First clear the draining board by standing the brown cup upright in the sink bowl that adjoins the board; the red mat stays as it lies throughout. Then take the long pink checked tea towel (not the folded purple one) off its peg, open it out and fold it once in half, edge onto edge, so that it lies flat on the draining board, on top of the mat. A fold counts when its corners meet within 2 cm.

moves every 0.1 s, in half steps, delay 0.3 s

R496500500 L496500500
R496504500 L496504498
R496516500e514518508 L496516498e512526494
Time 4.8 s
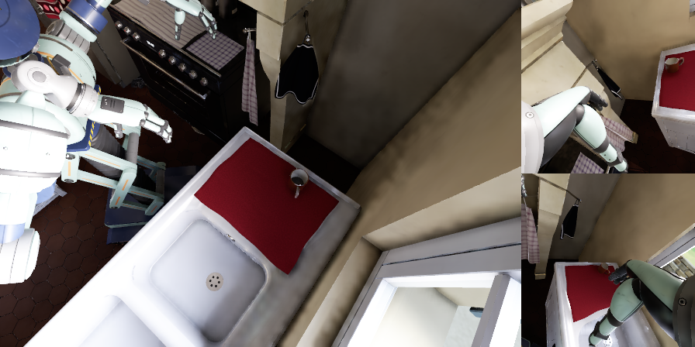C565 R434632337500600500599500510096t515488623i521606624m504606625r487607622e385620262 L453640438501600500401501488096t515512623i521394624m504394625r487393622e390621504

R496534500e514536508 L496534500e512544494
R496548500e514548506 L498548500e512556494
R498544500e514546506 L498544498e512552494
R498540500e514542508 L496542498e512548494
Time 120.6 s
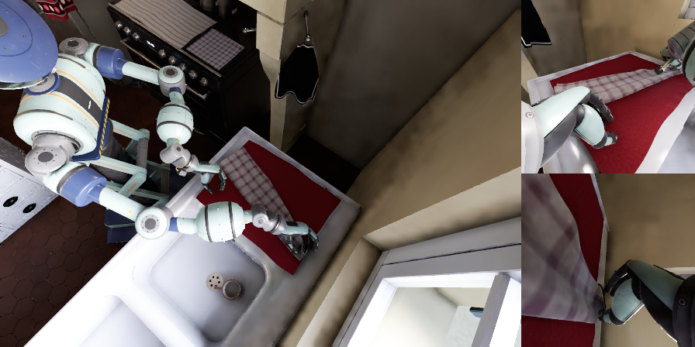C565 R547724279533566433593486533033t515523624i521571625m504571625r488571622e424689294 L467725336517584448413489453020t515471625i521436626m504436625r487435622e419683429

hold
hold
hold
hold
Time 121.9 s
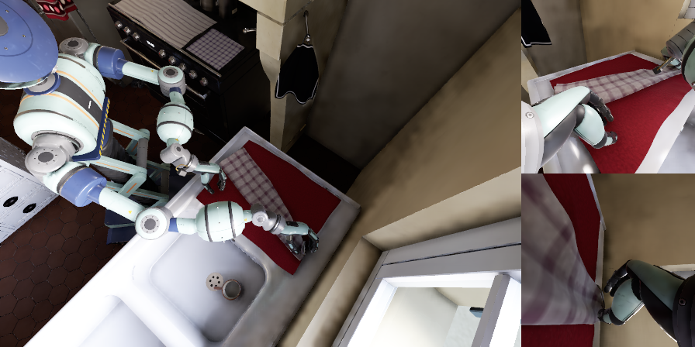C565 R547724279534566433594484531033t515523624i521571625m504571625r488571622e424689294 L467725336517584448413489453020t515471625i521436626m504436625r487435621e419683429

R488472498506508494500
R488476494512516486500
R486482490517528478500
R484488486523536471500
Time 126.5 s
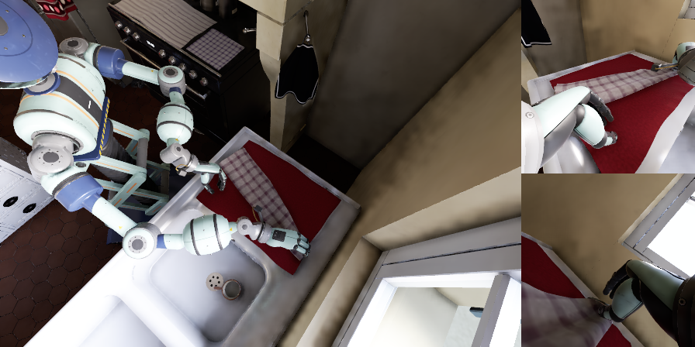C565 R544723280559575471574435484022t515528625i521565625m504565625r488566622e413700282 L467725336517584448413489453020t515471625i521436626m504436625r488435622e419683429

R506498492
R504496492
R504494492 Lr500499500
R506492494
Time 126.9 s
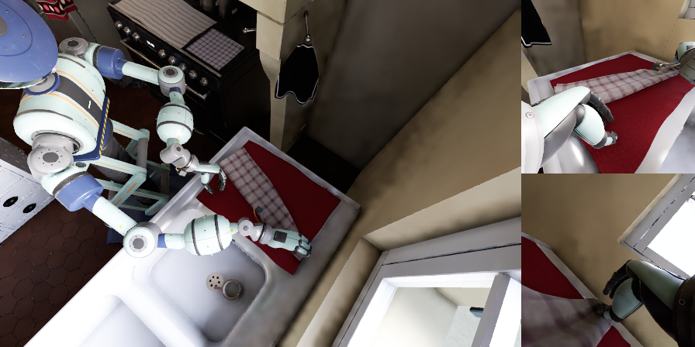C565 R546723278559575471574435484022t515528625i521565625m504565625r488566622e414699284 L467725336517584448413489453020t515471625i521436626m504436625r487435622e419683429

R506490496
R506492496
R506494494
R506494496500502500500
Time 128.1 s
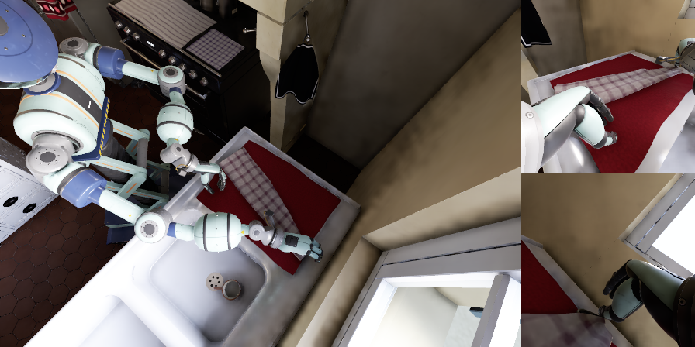C565 R554722275559575471575435483022t515528625i521565625m504565625r488566622e422694294 L467725336517584448413489453020t515471625i521436626m504436625r488435621e419683429

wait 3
R488490502 Lr500500501
R488484502
R488476502
R488474502502502500500
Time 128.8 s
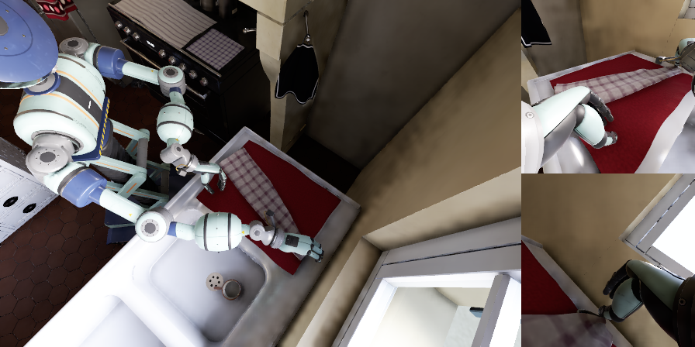C565 R554721275559575471574435483022t515528625i521565625m504565625r488566622e422694294 L467725336517584448413489453020t515471625i521436626m504436625r487435621e419683429

R484472500504510498500
R478476497506518498500e515490524
R472482493508530496500e517494530
R468484487512540494500
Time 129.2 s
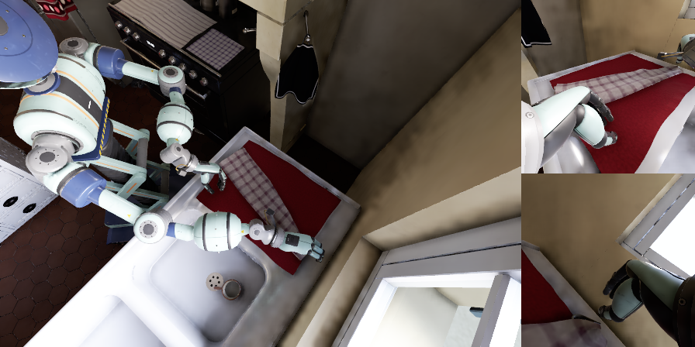C565 R554717275558576470574435482022t515528625i521565625m504565625r488566622e422693292 L467725336517584448413489453020t515471625i521436626m504436625r487435622e419683429

R466488487514544494500
R466490485514546494500 Lr500500499
R466492487514548494500
R464490487512546494500
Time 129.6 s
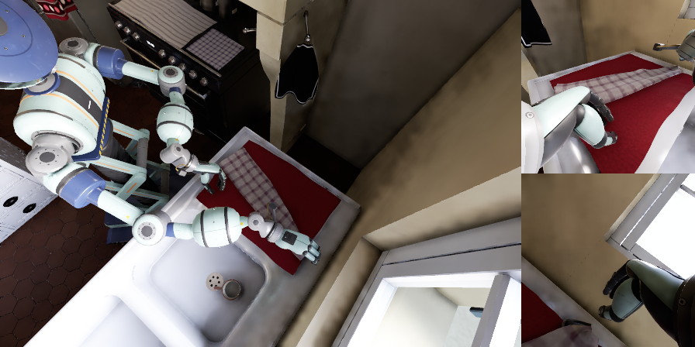C565 R549713273553576462565435460022t515528625i521565625m504565625r488566622e422694292 L467725336517584448413489453020t515471625i521436626m504436625r487435622e419683429

R464490487512544494500 Lr500499500
R466490487512542496500
R470492491508532496500
R474494497506522498500
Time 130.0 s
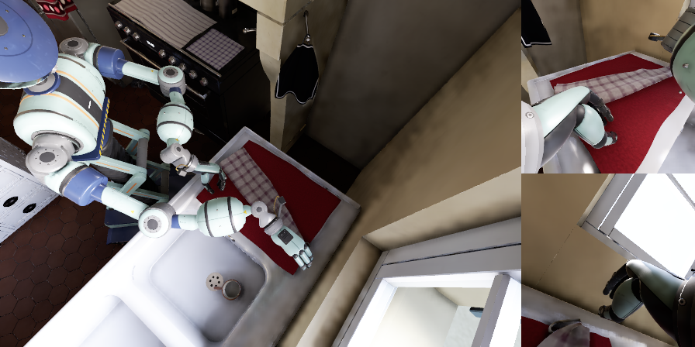C565 R542712269542578453543438435022t515528625i521565625m504565625r488566622e426692300 L467725336517584448413489453020t515471625i521436626m504436625r487436621e419683429

R478496499
Lr500499501
hold
hold
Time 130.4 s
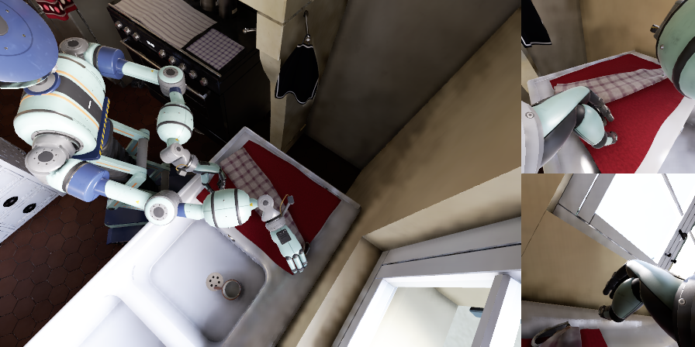C565 R539711267534580450526441424022t515528625i521565625m504565625r488566622e429688307 L467725336517584448413489453020t515471625i521436626m504436625r487435621e419683429

hold
hold
R484498502
Lr501500500
R484498502
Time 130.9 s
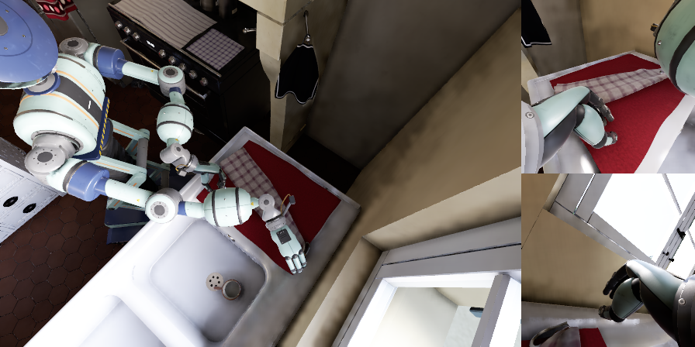C565 R539711267533580450526441424022t515528625i521565625m504565625r488566622e429688307 L467725336517584448413489453020t515471625i521436626m504436625r488435622e419683429

hold
Lr499500500
hold
R484496502498500500500
R484494504492500500500
R484490508484498500500
R486486510474496503500
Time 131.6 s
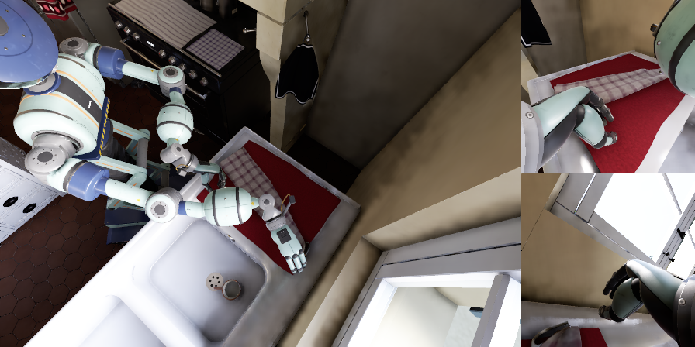C565 R539711267533580450526441424022t515528625i521565625m504565625r488566622e429688308 L467725336517584448413489453020t515471625i521436626m504436625r488435622e419683429

R488484510470496505500
R488482512466494505500
R486480512464494505500
R484484510464494505500
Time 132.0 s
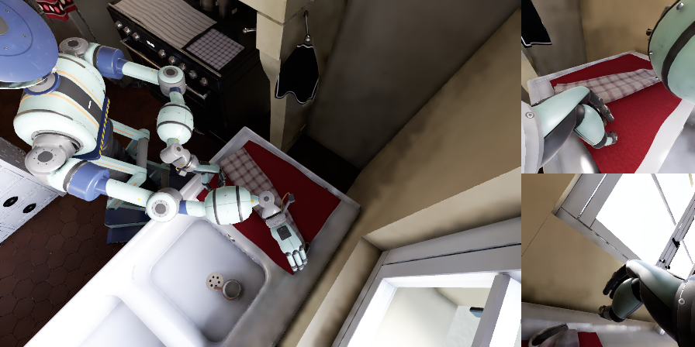C565 R539709268533572439529431434022t515528625i521565625m504565625r488566622e430689310 L467725336517584448413489453020t515471625i521436626m504436625r487435622e419683429

R486482510466494503500
R486484510468496503500
R486484508472496503500
R484486508480496503500
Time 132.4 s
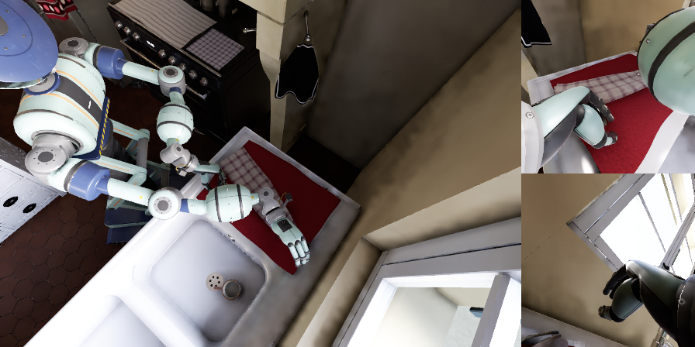C565 R540705270533557425534419453022t515528625i521565625m504565625r488566622e429691310 L467725336517584448413489453020t515471625i521436626m504436625r487435622e419683429

R482492503490498502500
R484496500496500500500
R484496500
hold
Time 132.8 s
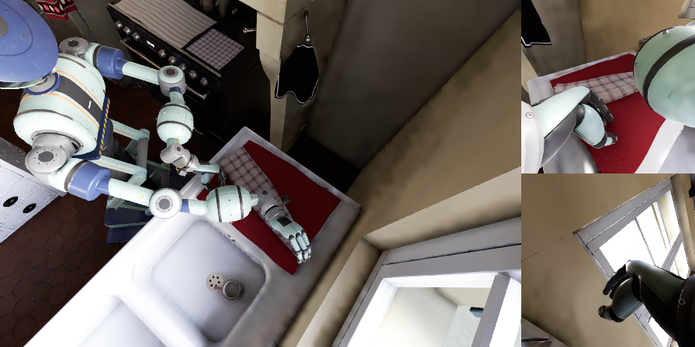C565 R541702271535542416537412471022t515528625i521565625m504565625r488566622e429693310 L467725336517584448413489453020t515471625i521436626m504436625r487435622e419683429

hold
hold
R490498514504490502500
R486504502506488504500
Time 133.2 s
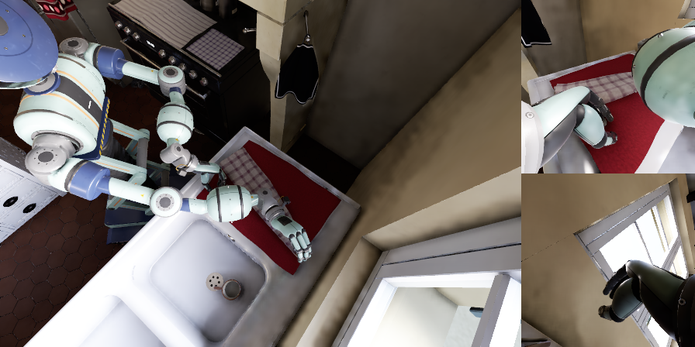C565 R541702271534540415537411473022t515528625i521565625m504565625r488566622e429692311 L467725336517584448413489453020t515471625i521436626m504436625r487435622e419683429

R482506493506490506500
R486508494508486506500e496500486
R492516504514474510500e487502466
R492524504518464513500e477506451
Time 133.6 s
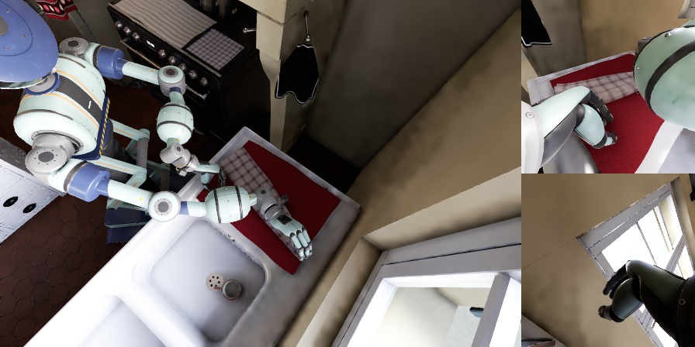C565 R541703271538544418541413472022t515528625i521565625m504565625r488566622e427694304 L467725336517584448413489453020t515471625i521436626m504436625r487435622e419683429

R494528504522458517500
R498528504524456517500
R498530504526454517500
R498530504524454517500
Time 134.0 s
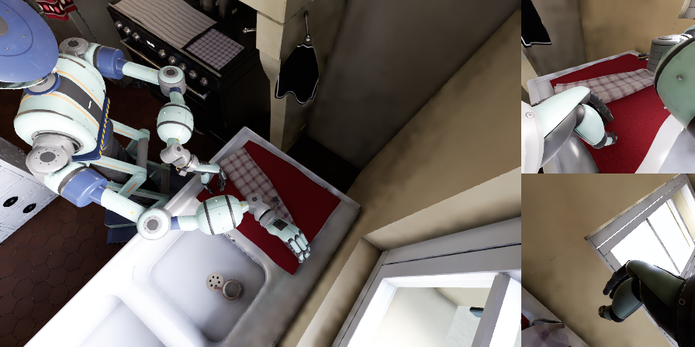C565 R541708273550556433554420473022t515528625i521565625m504565625r488566622e419695288 L467725336517584448413489453020t515471625i521436626m504436625r487435622e419683429

R500526504520462513500
R500524502514474510500
R500522500508486504500
R502518498
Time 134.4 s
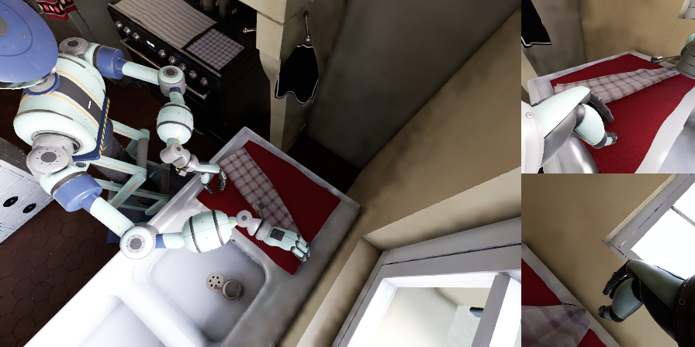C565 R542715275558571459570431479022t515528625i521565625m504565625r488566622e413694280 L467725336517584448413489453020t515471625i521436626m504436625r487435622e419683429

R504514500
R504508502
R506504502 Lr500499500
R508500502
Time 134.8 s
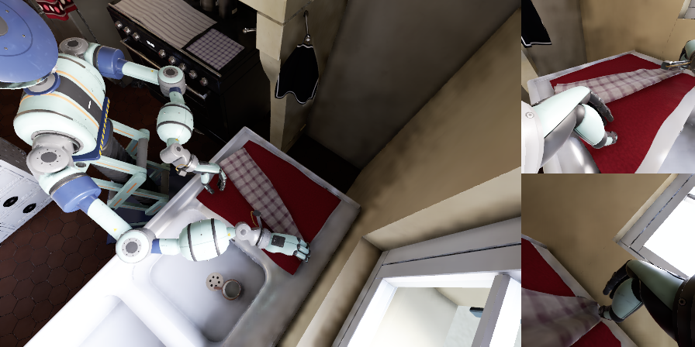C565 R543721275559576472575436484022t515528625i521565625m504565625r488566622e412694278 L467725336517584448413489453020t515471625i521436626m504436625r487435622e419683429

R506498500
R506496502
R506496502
R506496502
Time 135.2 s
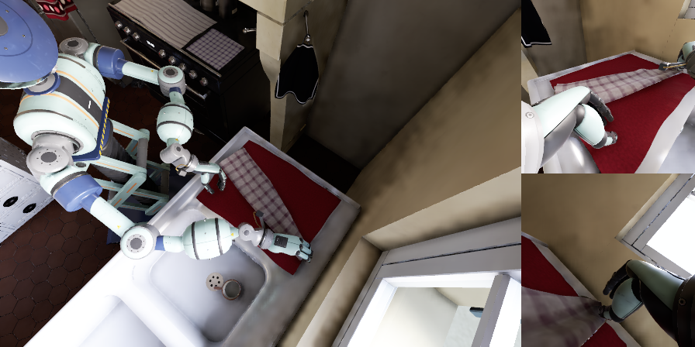C565 R546722275559576472575436484022t515528625i521565625m504565625r488566622e415695282 L467725336517584448413489453020t515471625i521436626m504436625r487435621e419683429

R506498504
R506496504
R506496504
R506496502
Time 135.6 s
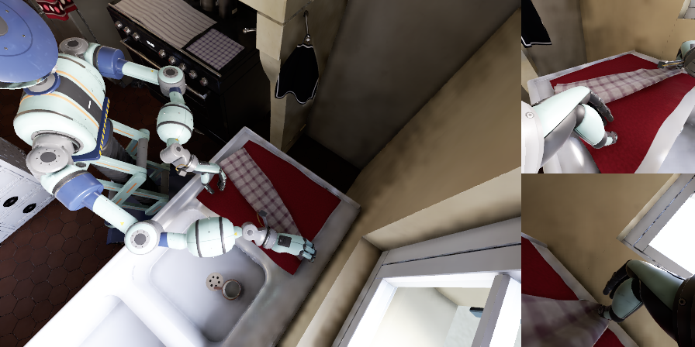C565 R549722276559576472575436484022t515528625i521565625m504565625r488566622e417694285 L467725336517584448413489453020t515471625i521436626m504436625r487435621e419683429

R504498502
R502498504
R500496504
R498496504
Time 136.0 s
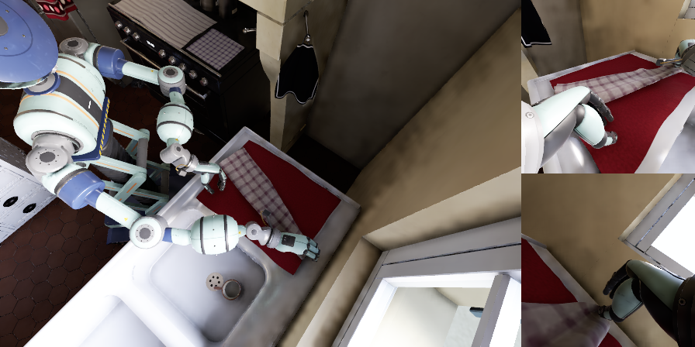C565 R552722276559576472575436484022t515528625i521565625m504565625r488566622e420693289 L467725336517584448413489453020t515471625i521436626m504436625r487435621e419683429

R492496502t500501500 Lr501500500
Lr501500500
Lr500501500
Lr499500500
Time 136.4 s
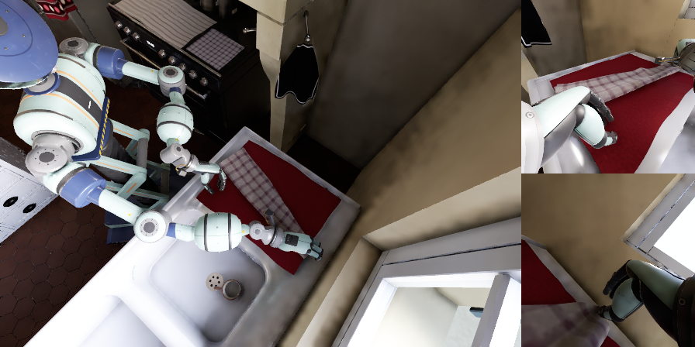C565 R554722276559576472575436484022t515528625i521565625m504565625r488566622e422692293 L467725336517584448413489453020t515471625i521436626m504436625r488435621e419683429

hold
Rt500501499
hold
R490496502
R492494504500500498500
R492490506498500496500t499500500
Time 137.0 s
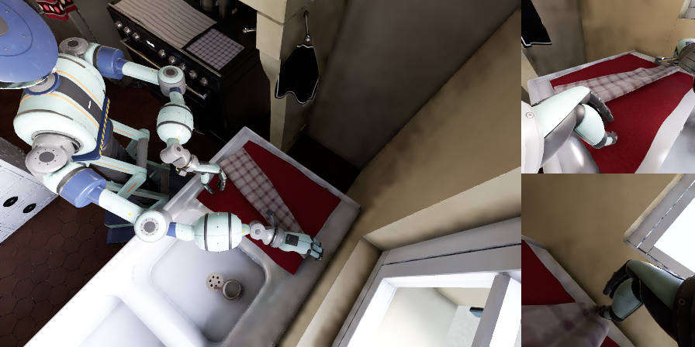C565 R554722276559576472575436484021t515529624i521565625m504565625r488566622e422692293 L467725336517584448413489453020t515471625i521436626m504436625r487435621e419683429

R492490504498500494500
R494490504498502494500
R494490504498502494500
R492490506498500494500
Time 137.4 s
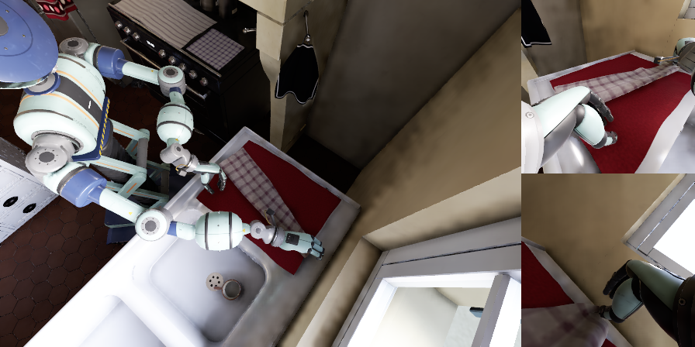C565 R555721277561574471573434485021t515529624i521565625m504565625r488566622e423692294 L467725336517584448413489453020t515471625i521436626m504436625r487435621e419683429

R490492506498500494500t501500500
hold
Lr500499501
hold
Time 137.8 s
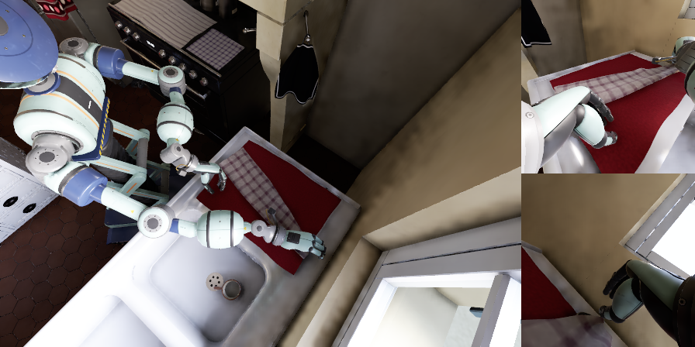C565 R557720277563571470571431485021t514529624i521565625m504565625r488566622e424693296 L467725336517584448413489453020t515471625i521436626m504436625r487435621e419683429

hold
hold
hold
R482492501500500500500
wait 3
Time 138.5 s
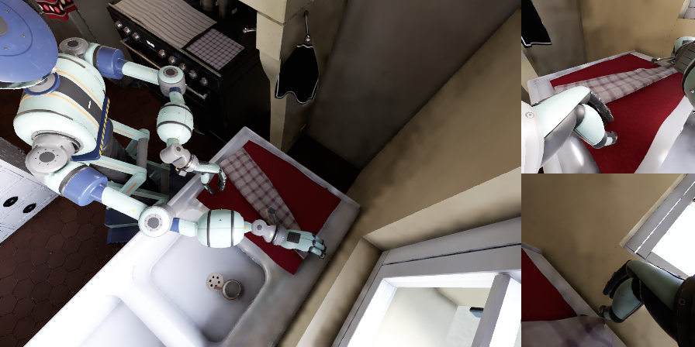C565 R557720278564571470570430486021t515529624i521565625m504565625r488566622e424693297 L467725336517584448413489453020t515471625i521436626m504436625r487435622e419683429

hold
Lr500500499
hold
R488498502
R488502502
R486504502500500498500
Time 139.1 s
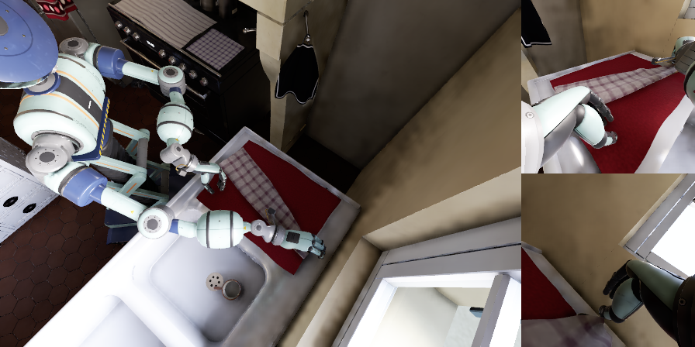C565 R556720278564571470571431486021t515529624i521565625m504565625r488566622e423694296 L467725336517584448413489453020t515471625i521436626m504436625r488435621e419683429

R484504502
R482502505 Lr500500501
R482498503e515506542
Re515506542
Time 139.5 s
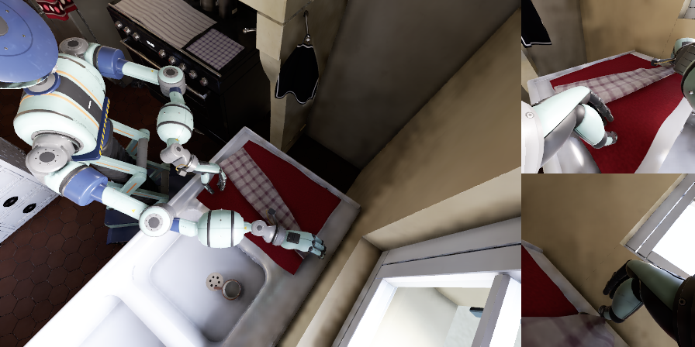C565 R557722277564571470570430486021t515529624i521565625m504565625r488566622e424694298 L467725336517584448413489453020t515471625i521436626m504436625r488435621e419683429

R482498503
R482492501498502500500
hold
hold
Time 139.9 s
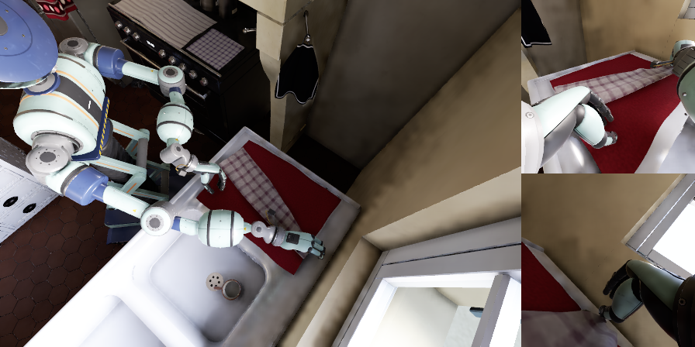C565 R557723278564571470570430486021t515529624i521565625m504565625r488566622e424697299 L467725336517584448413489453020t515471625i521436626m504436625r488435622e419683429

Lr500499500
hold
R484486502
R486478502500500498500
R488468502
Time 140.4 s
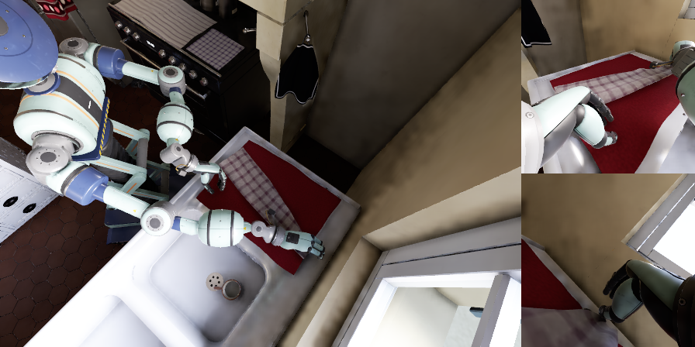C565 R557723278564571469571430486021t515529624i521565625m504565625r488566622e424697299 L467725336517584448413489453020t515471625i521436626m504436625r488435622e419683429

R486460502502500500500
R482454505
R478450505
R476456509500500500500e508494508
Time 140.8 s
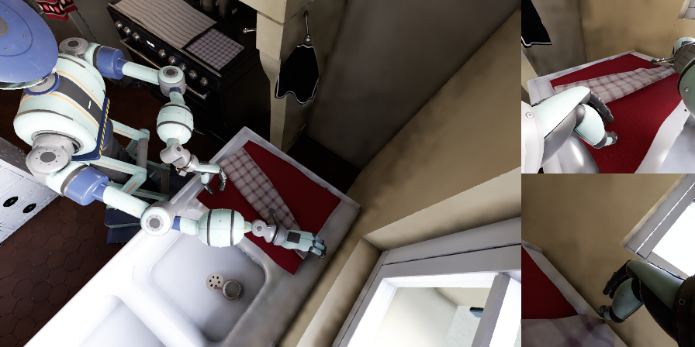C565 R557719278564571469570430486021t515529624i521565625m504565625r488566622e424695298 L467725336517584448413489453020t515471625i521436626m504436625r488435622e419683429

R478466507
R484480504
hold
hold
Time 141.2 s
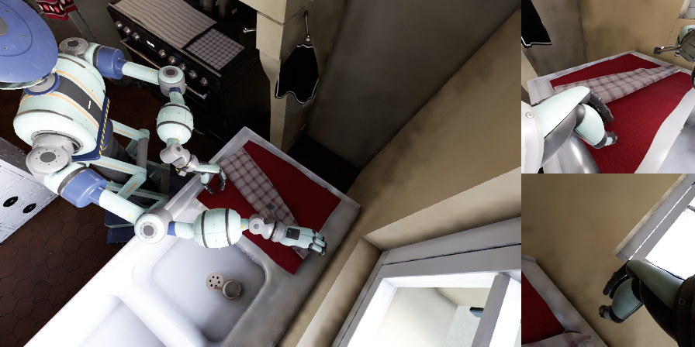C565 R554710280564571470571431486021t515529624i521565625m504565625r488566622e421695292 L467725336517584448413489453020t515471625i521436626m504436625r488435622e419683429

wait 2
R492498502
R494498502 Lr500500499
hold
R494498500500500500500
R492498500 Lr500500501
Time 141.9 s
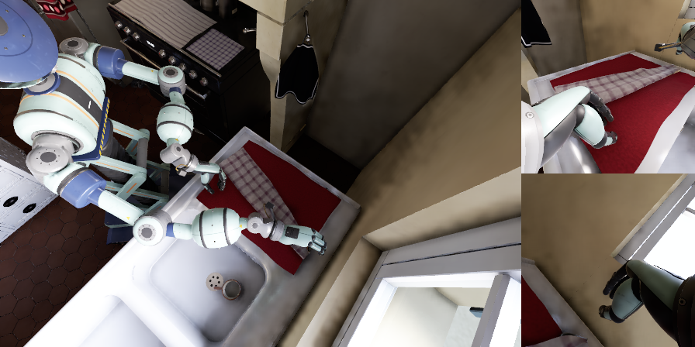C565 R554710280564571470571431486021t515529624i521565625m504565625r488566622e421695292 L467725336517584448413489453020t515471625i521436626m504436625r488435622e419683429

hold
R490496498500502500500
R486498496504508500500
R482498495506516498500
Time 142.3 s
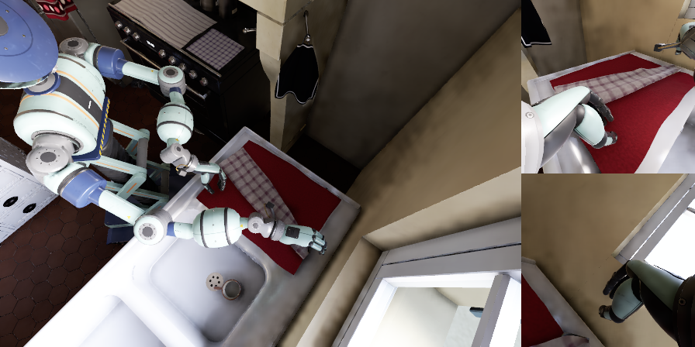C565 R554710280563571470571431486021t515529624i521565625m504565625r488566622e421695292 L467725336517584448413489453020t515471625i521436626m504436625r488435621e419683429

R476498489510530498500
R470498483514540496500
R464498483516546496500
R461500481516548496500
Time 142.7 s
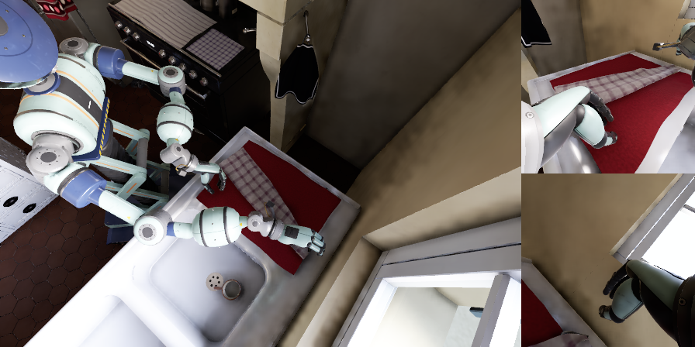C565 R553710279562572467570431480021t515529624i521565625m504565625r488566622e421696292 L467725336517584448413489453020t515471625i521436626m504436625r488435622e419683429

R463498481516548496500
R463498481516550496500 Lr499499500
R463500481516548496500
R464498483516544496500
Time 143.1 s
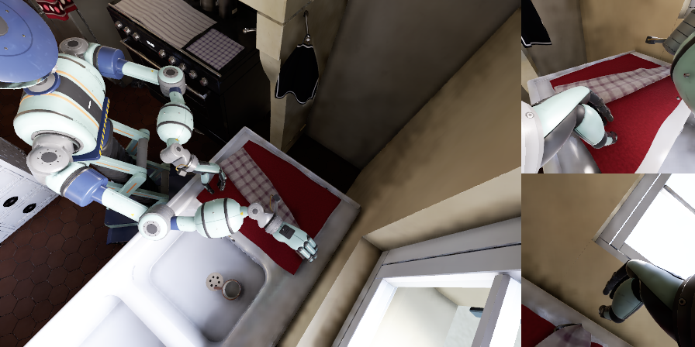C565 R546711274550575456554434448021t515529624i521565625m504565625r488566622e424698299 L467725336517584448413489453020t515471625i521436626m504436625r488435622e419683429

R468498487510532498500
R472496493506520500500
R478496497504510500500
R482496501
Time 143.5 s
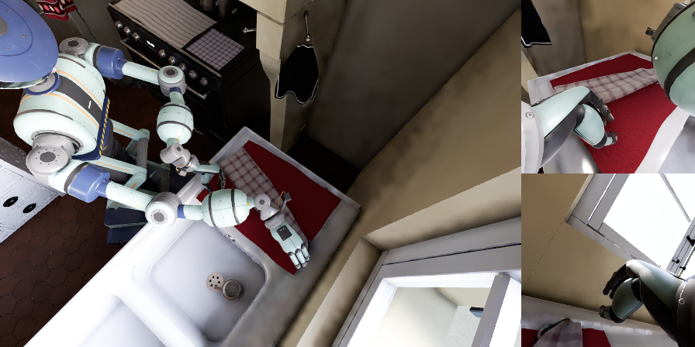C565 R540711270537579451531440426021t515529624i521565625m504565625r488566622e429693309 L467725336517584448413489453020t515471625i521436626m504436625r487435622e419683429

Lr501500500
hold
hold
hold
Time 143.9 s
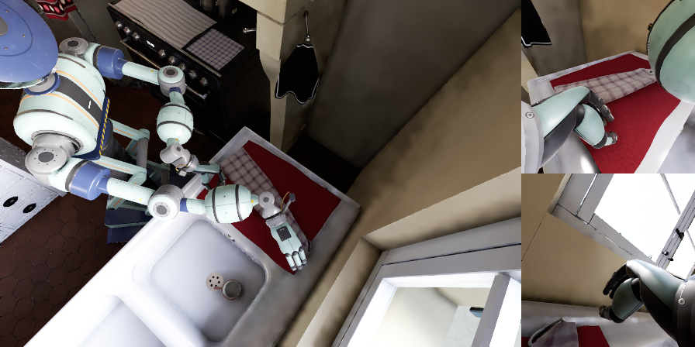C565 R539711269534580450526441423021t515529624i521565625m504565625r488566622e429691310 L467725336517584448413489453020t515471625i521436626m504436625r487435622e419683429

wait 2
R486500502496494504500i500498500m500499500r500498500
R490502504490486508500t500503500i500495500m500496500r500495500
R494504508484476516500i500495500r500495500
R498506512479466523500t500503501i500495500m500496501r500495500 Lr499500500
R500508512477460525500t500503501i500495500m500496501r500495500
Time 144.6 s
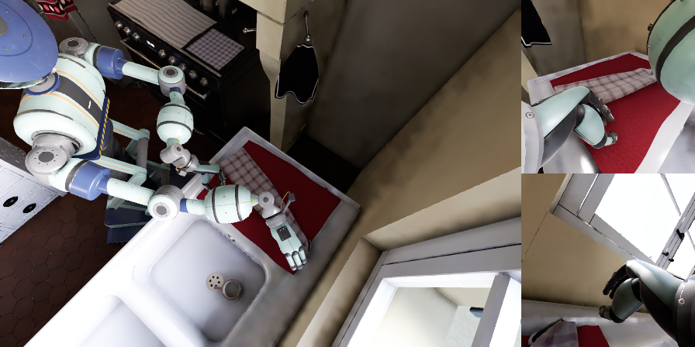C565 R539711269533580449530440426020t515529624i521564625m504565625r488565622e429693308 L467725336517584448413489453020t515471625i521436626m504436625r488435621e419683429

R502510514477458527500t500504500i500495500m500495500r500495500
R504510514475458527500t500506500i500494500m500494500r500495500 Lr500499500
R504510514475456527500t500506500i500494500m500494500r500495500
R504510514475458527500m500494500r500495500e502484492
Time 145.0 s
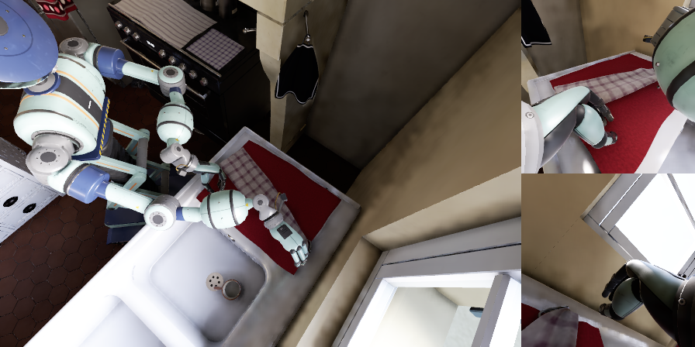C565 R541713272533577445557437447011t515533625i521557626m504559626r488558622e424698301 L467725336517584448413489453020t515471625i521436626m504436625r487435621e419683429

R504510512475460527500t500505499e506478498
R502510508481466521500t500505499i500497499m500498499e510486510
R502514508486472516500t501514495i499492497m500496498
R500518506492484510500t502523490i499486494m500493497
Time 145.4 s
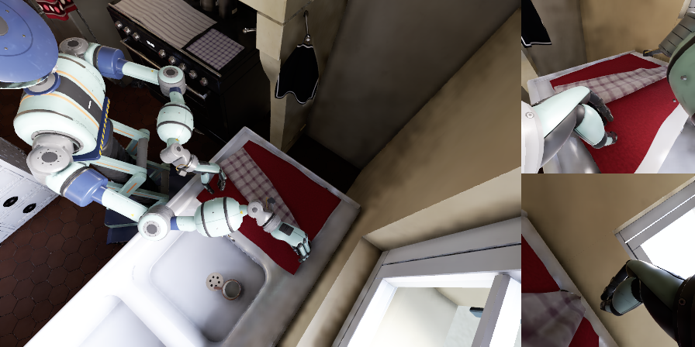C565 R544716275536573442582445481000t516539625i521551626m504552626r488552622e421698294 L467725336517584448413489453020t515471625i521436626m504436625r487435621e419683429

R498518502496494504500t502516494i499490496m500496498
R496516500t501505499i499495498m500500499
R496510498t500500499i498498499m501501500 Lr500500501
Rt500501499i499498499
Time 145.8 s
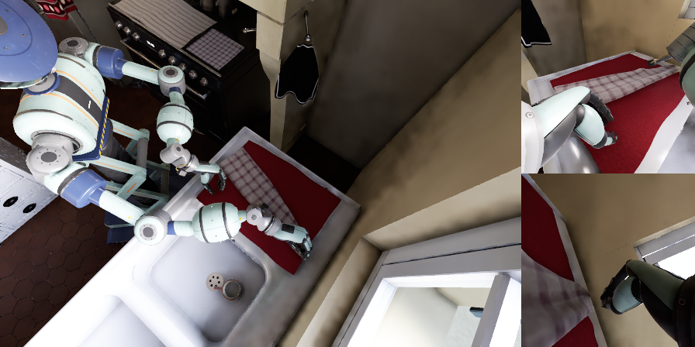C565 R545719276538571441589453500000t515543623i522551626m504549625r488551622e420698293 L467725336517584448413489453020t515471625i521436626m504436625r487435621e419683429

hold
Rt500502499
hold
hold
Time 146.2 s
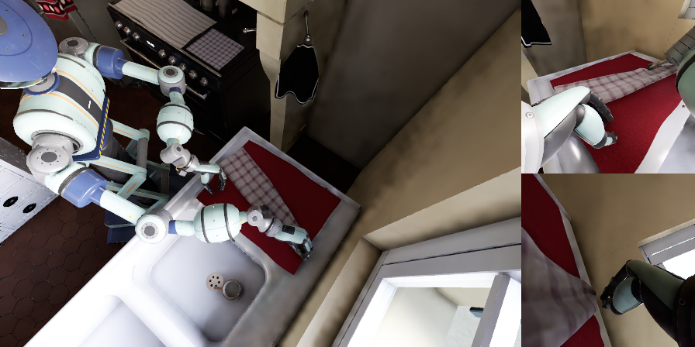C565 R546722276538571441589454501000t515542623i521551626m505550625r488551622e421698294 L467725336517584448413489453020t515471625i521436626m504436625r487435622e419683429

hold
Lr500500499
R494498502
hold
Ri500497499
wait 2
R492498500
R494504500 Lr501500501
R494508500
R494508500
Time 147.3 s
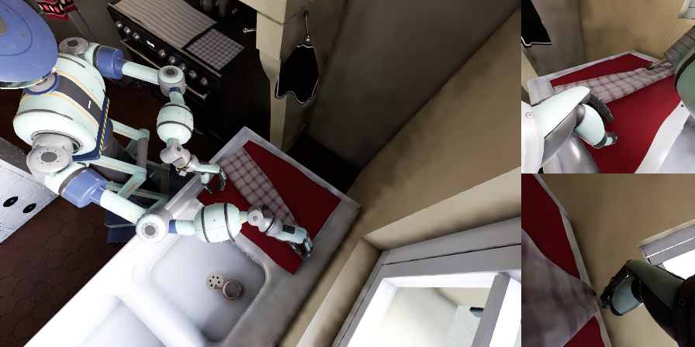C565 R546722276538571441589454501000t515541623i522551626m505550625r488551622e421698294 L467725336517584448413489453020t515471625i521436626m504436625r487435621e419683429

R494508500
R494508500500500500500t501503500i499497499 Lr499499500
R492508500
R492508500
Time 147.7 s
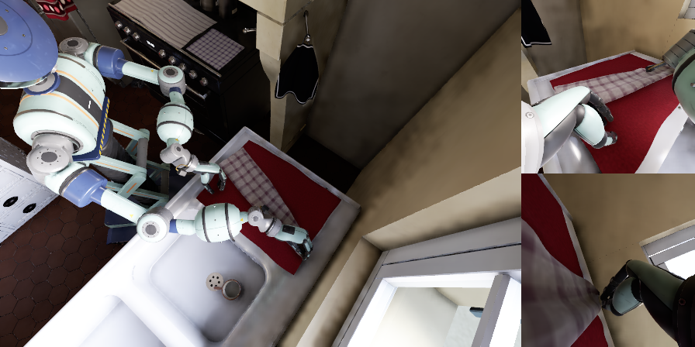C565 R546724276538571441589454501000t515541623i522551626m505550625r488551622e421699295 L467725336517584448413489453020t515471625i521436626m504436625r488436622e419683429

R492508500t502514495i499489496m500497499r500496500
R494508500t503524489i498482493m500494497
R494506500t504528486i497480491m500492496
hold
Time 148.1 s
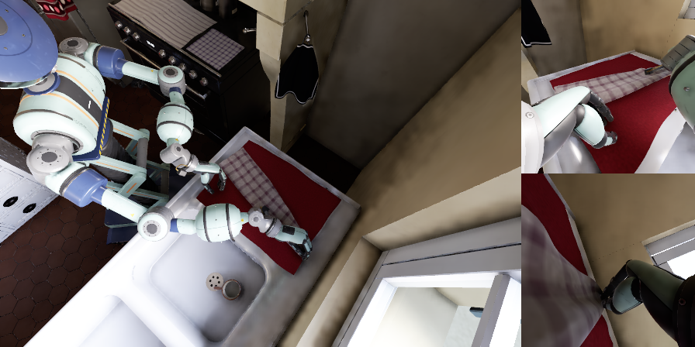C565 R546727276538571441589454501000t515543624i521551626m504550625r488550622e421699296 L467725336517584448413489453020t515471625i521436626m504436625r488435622e419683429

Rt505527486i497481491m501492496
hold
hold
hold
